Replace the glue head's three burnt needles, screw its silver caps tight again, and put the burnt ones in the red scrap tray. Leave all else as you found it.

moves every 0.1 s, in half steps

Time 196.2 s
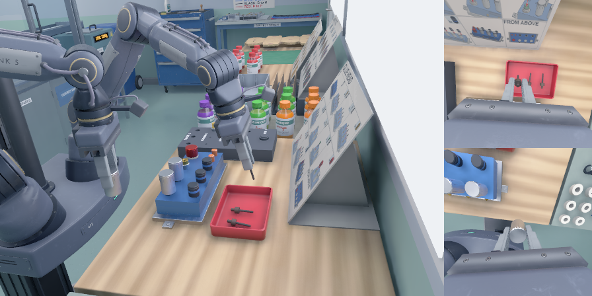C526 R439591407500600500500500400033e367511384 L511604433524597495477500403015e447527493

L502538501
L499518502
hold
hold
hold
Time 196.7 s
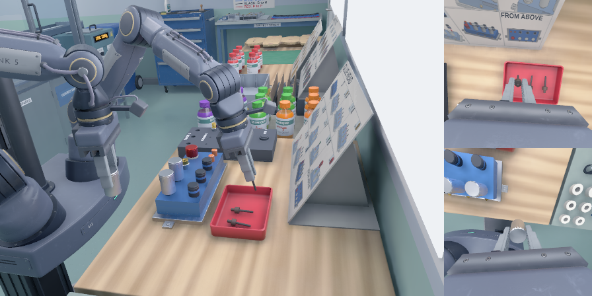C526 R439591407500600500500500400033e367511384 L512609432525597494477500403015e448528492

L499520502
L496542502498502499500
L496548502
L496538502
L486524504500500503500
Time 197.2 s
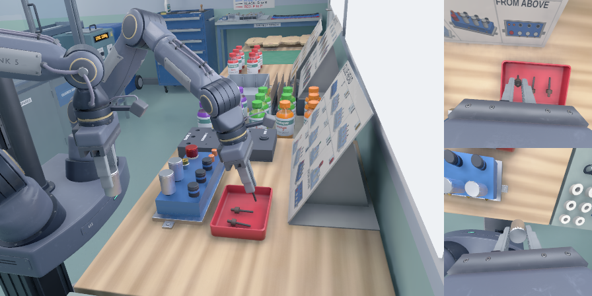C526 R439591407500600500500500400033e367511384 L511618432525597494476500403015e450530491

L477516507501500506500
L473516509502500507500
L474520507504500508500
L479524507503500510500
L483524505501500508508
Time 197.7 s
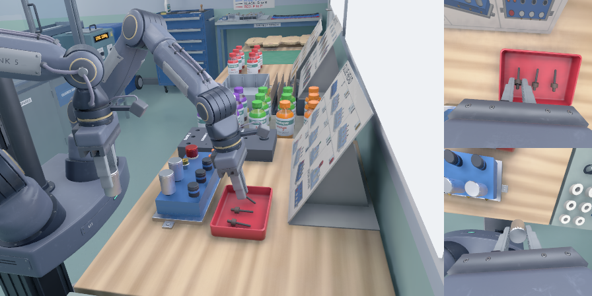C526 R439591407500600500500500400033e367511384 L506623434519598495477500403016e450530491

L492516504
hold
L499498502
hold
hold
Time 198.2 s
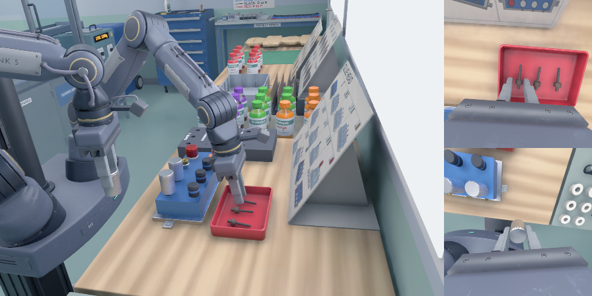C526 R439591407500600500500500400033e367511384 L505625434517598496477500403023e451531491

hold
hold
L499478502
L499454502
L498424503
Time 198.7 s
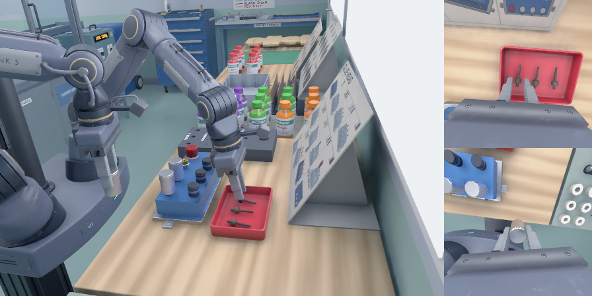C526 R439591407500600500500500400033e367511384 L505621434517598495476500403023e450530492

L497410510502500501500
L493414535e480474541
L486432563502500504500e480470558
L483464589501500506500
L480484602501500506500
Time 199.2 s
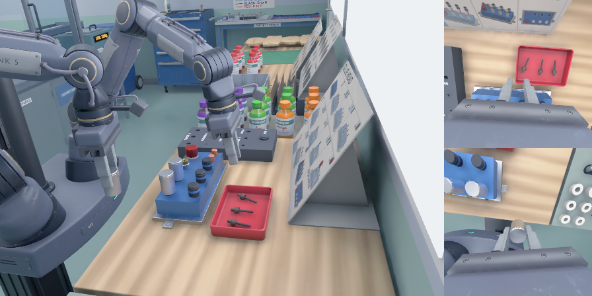C526 R439591407500600500500500400033e367511384 L502603446515599496476500403023e444522504

L479498611502500507500
L477498612502500507503
L479500611502500507500
L479500611
L478500615502498507500
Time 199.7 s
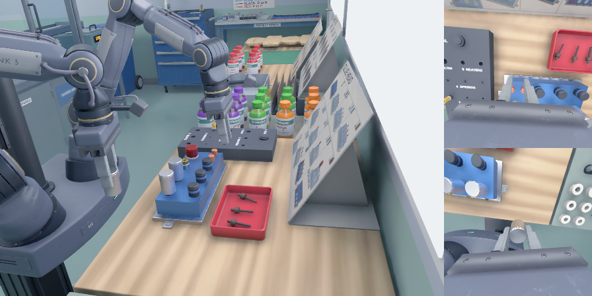C526 R439591407500600500500500400033e367511384 L497603474510599497476500403027e434516522

L476498614502498507500
L477498612502500507500
L477498612502500507500
L479500611
L479500611501498506500
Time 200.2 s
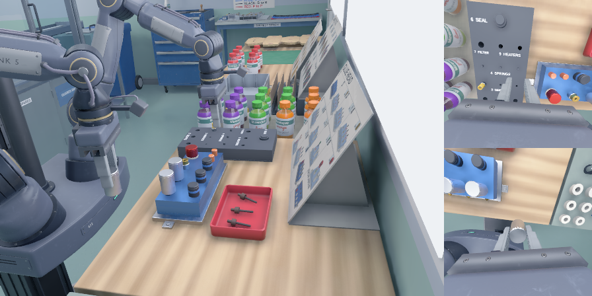C526 R439591407500600500500500400033e367511384 L492603504505600499477500403026e423513534

L479498606502500507500
L481500598503500505500
L484510582502500504500
L487522561
L491528537502500501500
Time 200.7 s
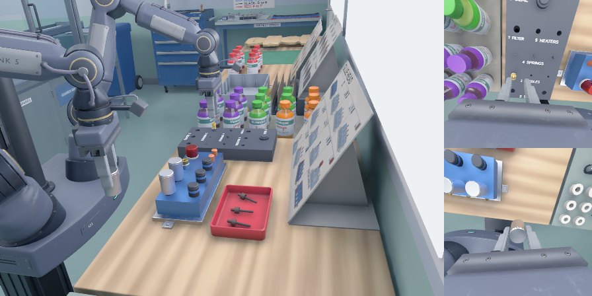C526 R439591407500600500500500400033e367511384 L488605527501600499477499403026e417513539

L494526513
L496516502
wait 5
L498498499
hold
hold
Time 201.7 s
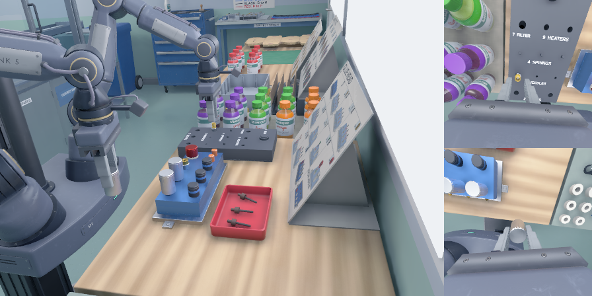C526 R439591407500600500500500400033e367511384 L487609528500600500477500403026e419513539

hold
L498522499
L497542500
L497546500
L497536500500498500500
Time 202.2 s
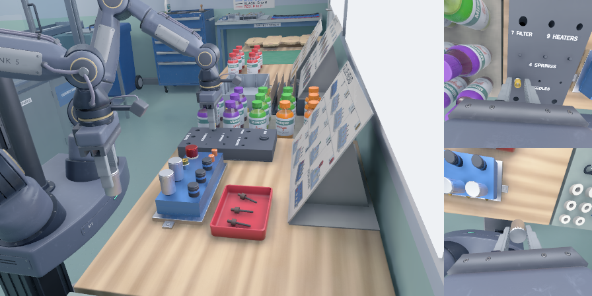C526 R439591407500600500500500400033e368511384 L487617528500600500477500403026e422514539

L497520500
hold
hold
L498498499500500500485
hold
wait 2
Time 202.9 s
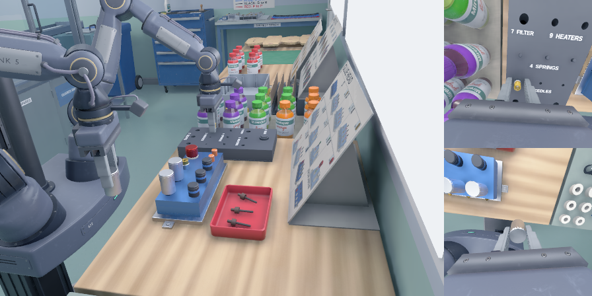C526 R439591407500600500500500400033e367511384 L487618528500600500478500402020e424515539

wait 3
L497500500500500500496
hold
hold
L497482500
L497462500
L498448499
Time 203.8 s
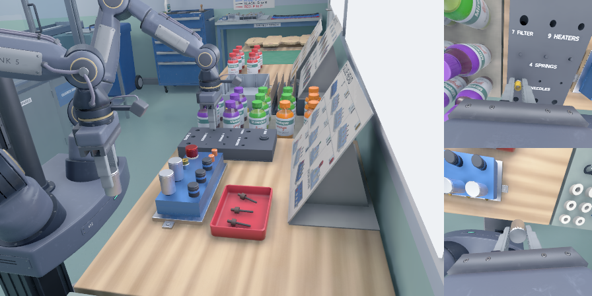C526 R439591407500600500500500400033e367511384 L487615529500600500478500402015e422514539

L498442499
L499426494
L496412486
L488412460
L481426434
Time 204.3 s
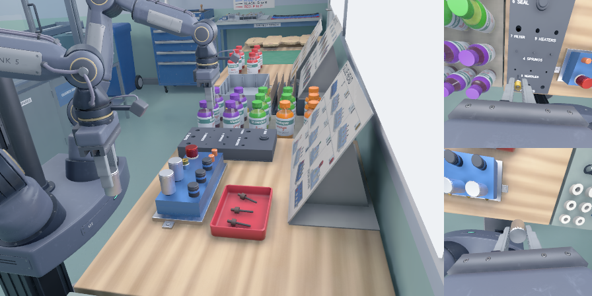C526 R439591408500600500500500400033e367511384 L486596525500600500478500402015e413512539

L474450410
L471476398
L467492390
L467496390
L469498388
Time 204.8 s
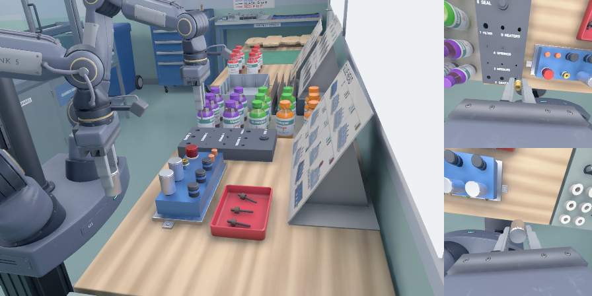C526 R439591407500600500500500400033e368511384 L479589499500600501478501402015e414511536

L469498388
L469498391
L468498393
L472506401
L474516413
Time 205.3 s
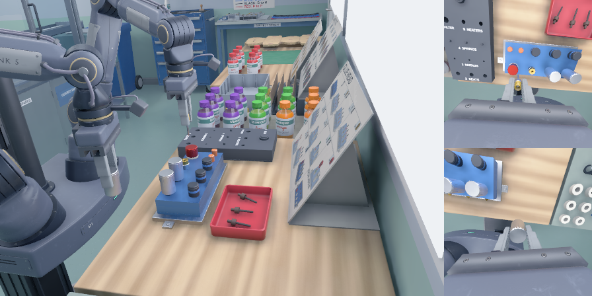C526 R439591407500600500500500400033e367511384 L472589470500600501478501402015e422511527

L482534439
L489546468
L494544488
L498528499
L499514502
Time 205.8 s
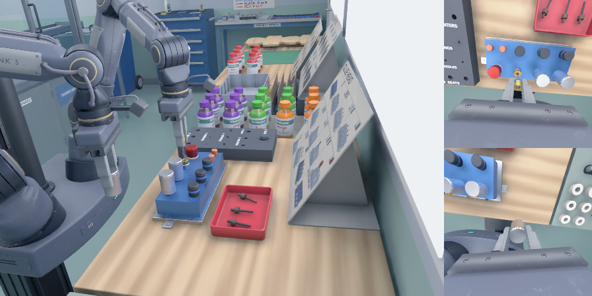C526 R439591407500600500500500400033e367511384 L469599461500600500478500402015e427512521

hold
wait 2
L499502502
L499508502500502500500
L498510503
L496510502
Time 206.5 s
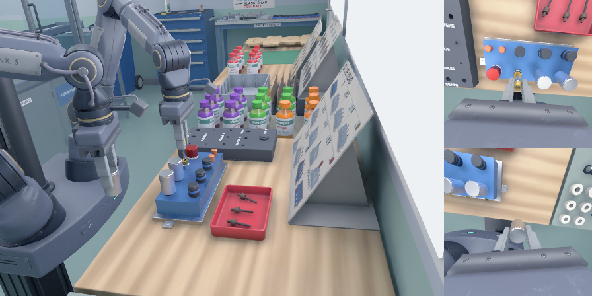C526 R439591407500600500500500400033e367511384 L469601461500600500477500403015e428513521

L497508500
L499510502
L499510502
L499510502
L497508500
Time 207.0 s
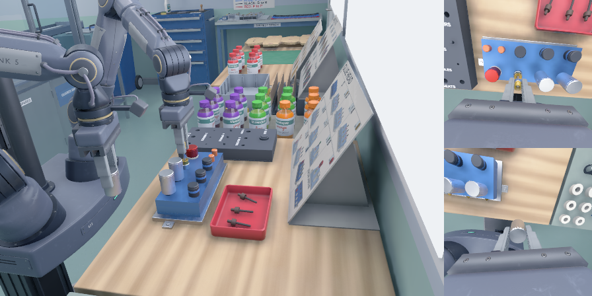C526 R439591407500600500500500400033e367511384 L469604462500600500477500403015e429513520

L497508500
L497510500
L499510502
L499510502
L499510502
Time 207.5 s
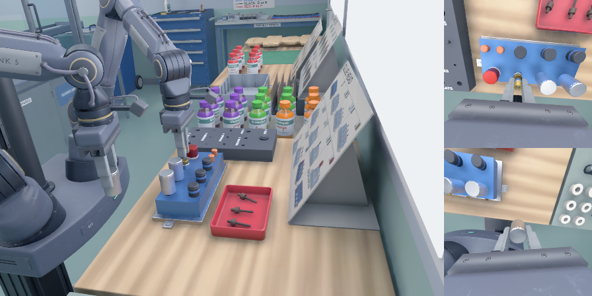C526 R439591407500600500500500400033e367511384 L469606462500600500477500403015e430513520

L499510502
L500508500
L499508502
L497508500
L497506500
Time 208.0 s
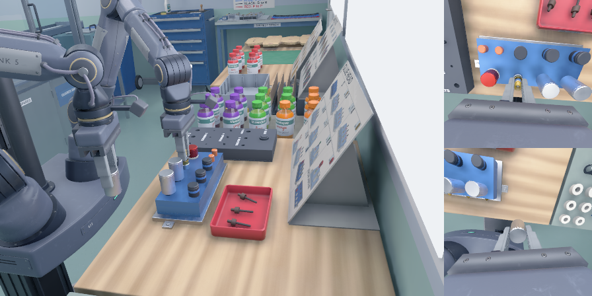C526 R439591407500600500500500400033e367511384 L469609461500600500477500403015e431514519

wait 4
L499500502
L498500503
hold
hold
hold
L499500502500500500513
hold
hold
hold
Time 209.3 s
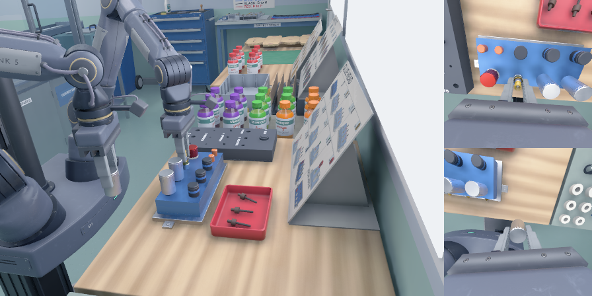C526 R439591407500600500500500400033e367511384 L469609462500600500477500403026e431514519

hold
hold
L499488502
L499466502
L499444504
L501430511
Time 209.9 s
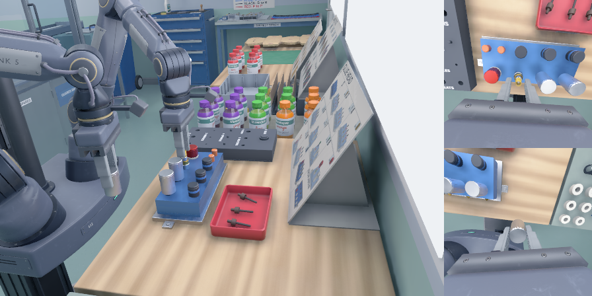C526 R439591407500600500500500400033e367511384 L469603462500600500477500403028e428513521

R504498511500496500500 L506438531
R515498530500490500500 L515464558
R529498556500482500500 L522486584
R543496580500474500500 L526496602
R551496597500466500500e628540461 L529500612
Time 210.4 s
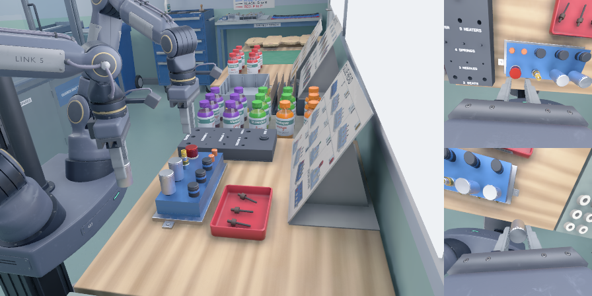C526 R445591418500600500512500401033e381515377 L474595478500600500477500403028e421511530

R554496602501464498500e635542485 L529500615
R554498602501464498500 L529500615
R553496601501464498500 L527500611
R551498597500466500500 L528500604
R552498595501466498500 L524500595
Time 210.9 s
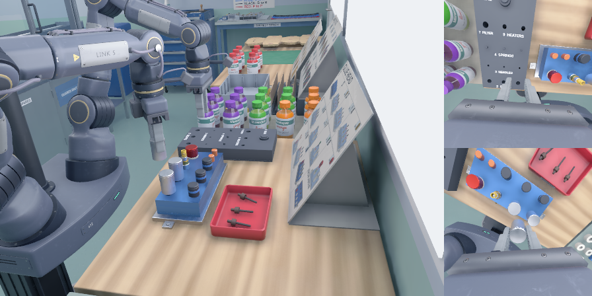C526 R459590444499600500543500410033e413525381 L482595507500600500477499403028e414511537

R547498586501470498500 L520500577
R536496570500476497500 L511500550
R527496552500482497500 L506498528
R517498534501486498500
R508498519 L499498502
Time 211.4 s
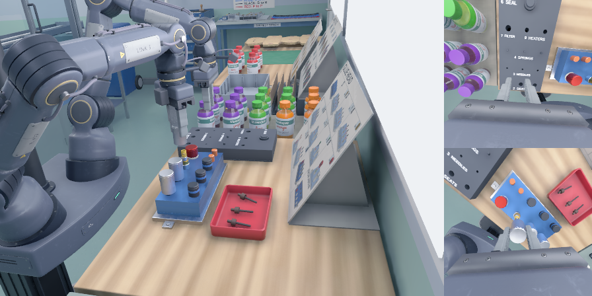C526 R469590461500600500561500420033e428531394 L485595520500600500477500403028e413512539

hold
R500498500500500500500
hold
hold
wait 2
R497498498 L497498498
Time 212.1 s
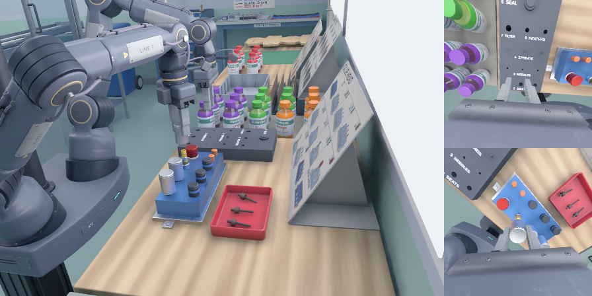C526 R470590462500600500562500421033e429532395 L485596520500600500477500403028e413512539

hold
R497498498 L497496498
hold
hold
R496512499500496500500
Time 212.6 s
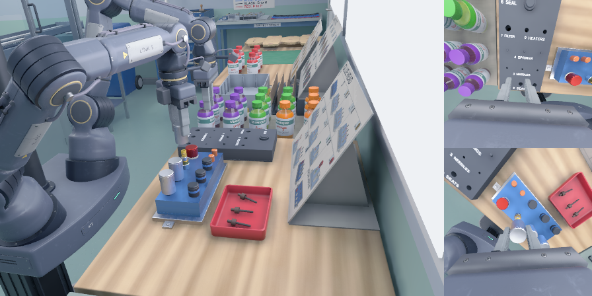C526 R469590462500600500562500421033e429531395 L485595520500600500477500403028e413512539

R496528499500492500500
R498540499500488500500
R498544499500486500500
R498542499500488500500
R496538499501490498500
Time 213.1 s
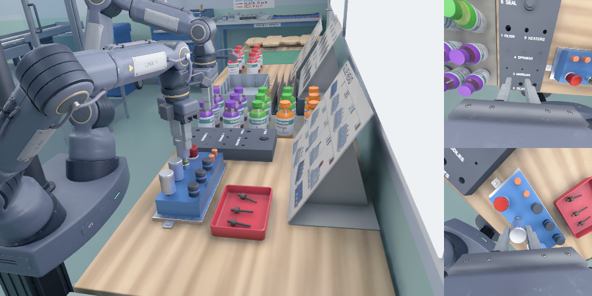C526 R469601462500600500570500428033e431535394 L485595520500600500477500403028e413512539

R496530499501492498500
R496524499500494500500
R498518499500494500500
R498512499
R498504499500498500500
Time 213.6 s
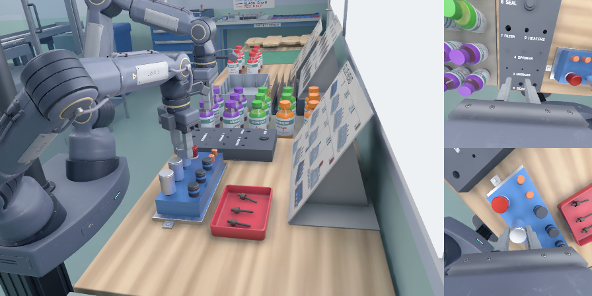C526 R469606462500600500573500432033e433537393 L485595520500600500477500403028e413512539

hold
hold
R497502500500538500500
R497502500500580500500e491488508
R497502500500602500500
R498502499500612500500
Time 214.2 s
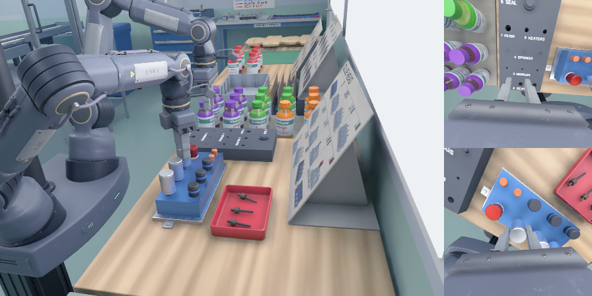C526 R469606462500600500537500407033e431534394 L485595519500600500477500403028e413512539

R497502498500618500500
R497502498500618500500
R497502498500618500500
R497502498500618500500
R497502498500618500500
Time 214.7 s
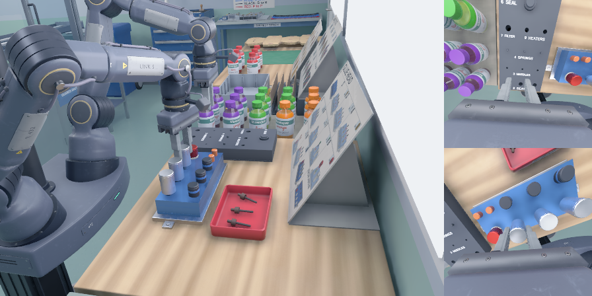C526 R469607462500600500439500421033e426527400 L485595520500600500477500403028e413512539

R497502498500620500500
R497502498500618500500
R497502498500618500500
R497502498500616500500
R497502498500618500500e487488520
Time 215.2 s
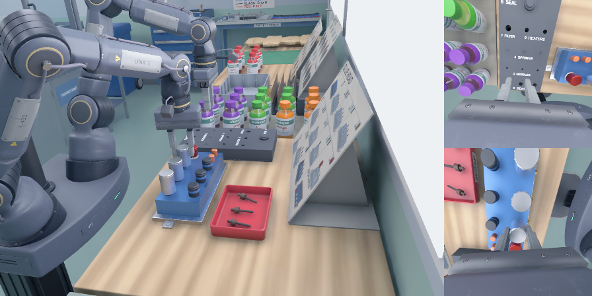C526 R469607462500600500401500514033e420522406 L485595520500600500477500403028e413512539

R497502498500616500500
R497502498500616500500
R497502498500620500500
R497502498500620500500
R497502498500618500500
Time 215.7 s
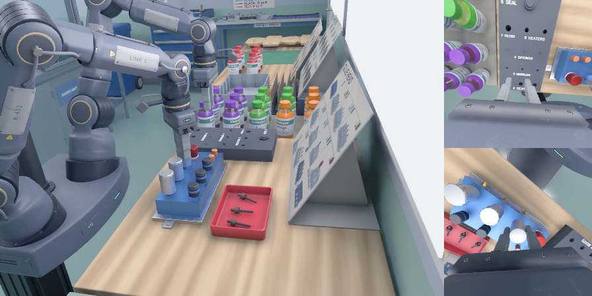C526 R469607462500600500462500593033e416519412 L485595520500600500477500403028e413512539

R497502498500618500500
R497502498500614500500
R497502498500616500500
R497502498500618500500
R496502499500616500500
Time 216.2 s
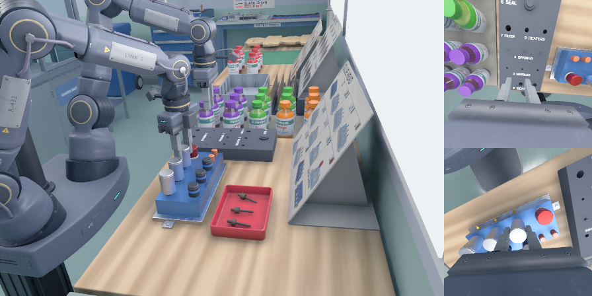C526 R469607462500600500561500579033e412516419 L485595520500600500477500403028e413512539

R496502499500618500500
R497502498500616500500
R497502498500616500500
R497502498500618500500
R497502498500618500500
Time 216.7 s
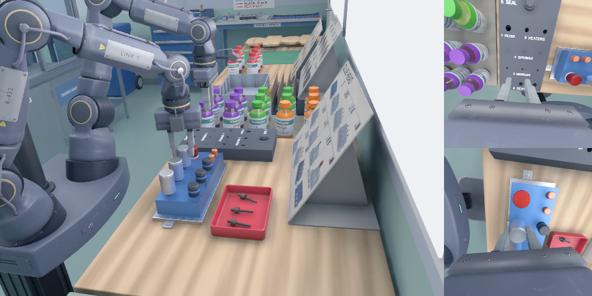C526 R469607462500600500599500487033e407515427 L485595520500600500477500403028e413512539

R497502498500614500500
R497502498500596500500
R497502498500570500510
R497502498500540500500
hold
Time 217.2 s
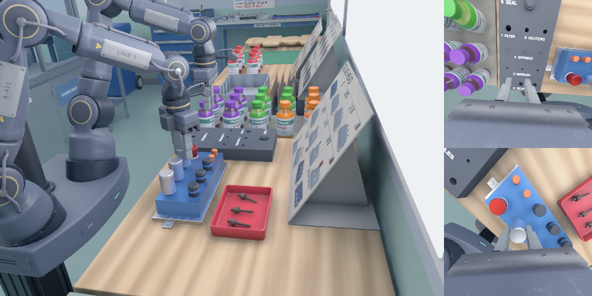C526 R469607462500600500565500424033e404514434 L485595520500600500477500403028e413512539

hold
hold
hold
R497498500500494500500
R497498500500462500500e509498482
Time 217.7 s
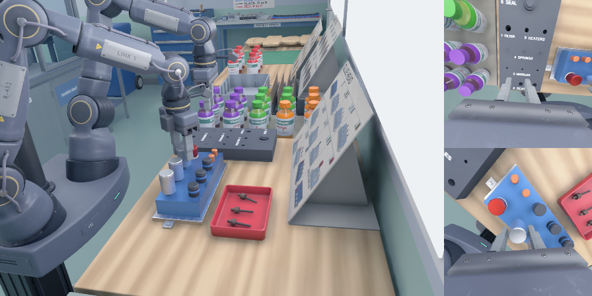C526 R469607462500600500566500425043e404515434 L485595520500600500477500403028e413512539

R498498499500426500500
R498498499500400500500
R498498499500390500500
R498498499501384498500
R498498499500384500500
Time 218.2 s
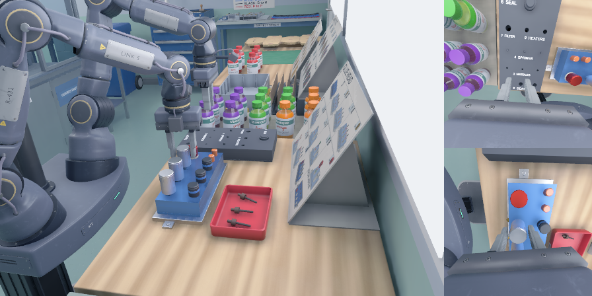C526 R469607462500600500600500500043e408515426 L485595520500600500477500403028e413512539

R497500498500384500500
R498500499502384501500
R498498499502384501500
R498498499500386500500
R498498499500386500500
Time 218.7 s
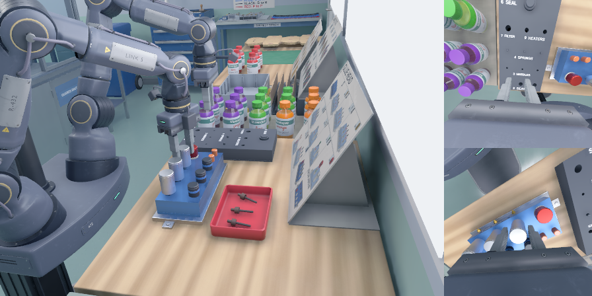C526 R469607462500600500550500587043e413516418 L485595520500600500477500403028e413512539

R496500499500384500500
R497500498500386500500
R497500498500386500500
R498498499500386500500
R497498500500384500500
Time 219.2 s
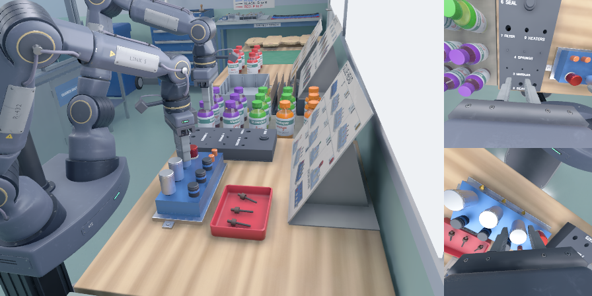C526 R469607462500600500450500587043e417519411 L485595520500600500477500403028e413512539

R498498499500386500500
R498500499500384500500
R498500499500388500500
R497500500500386500500
R497498500500384500500e522522472
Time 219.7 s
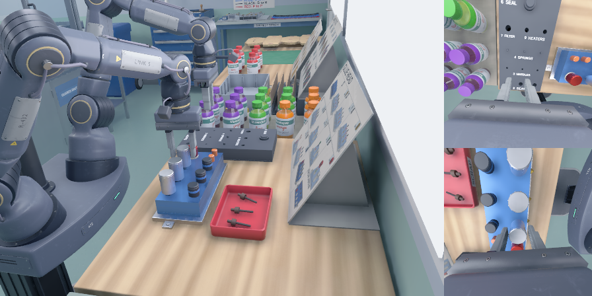C526 R469607462500600500400500501043e422523405 L485595520500600500477500403028e413512539

R498498499500386500500
R497498498500386500500
R498500499502384501500
R498500499500386500500
R498498499500386500500
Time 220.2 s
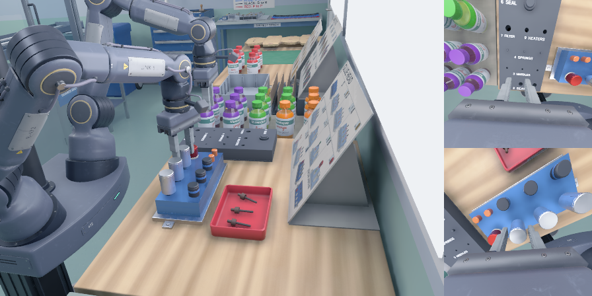C526 R469607462500600500449500414043e427529399 L485595520500600500477500403028e413512539

R496498499500386500500
R498500499500386500500
R498500499500384500500
R497498500502390501500e522532479
R497498500502410501500
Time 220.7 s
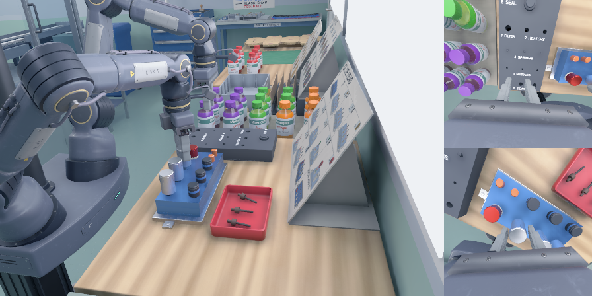C526 R469607462500600500547500412043e432535394 L485595520500600500477500403028e413512539

R498500499501430498500
R498500499501462498500
hold
R497498500500498500500
R497498500
